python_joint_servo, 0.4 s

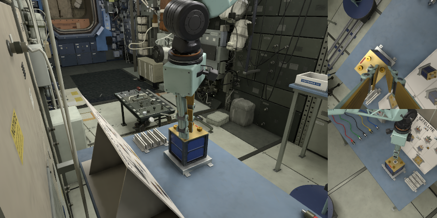R joints 12 51 76 -10 59 -131, 899 -243 977, -13 -13 -98, 82 55 -18, 25. Torso joints 152. Camera 1262 250 1327, -45 -79 -42, -87 50 -1
arm.servo_j([0.216, 0.889, 1.327, -0.177, 1.036, -2.283])
arm.gripper.move(0.025)
torso.move(0.152)

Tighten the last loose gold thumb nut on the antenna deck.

arm.servo_j([0.214, 0.890, 1.326, -0.181, 1.038, -2.531])
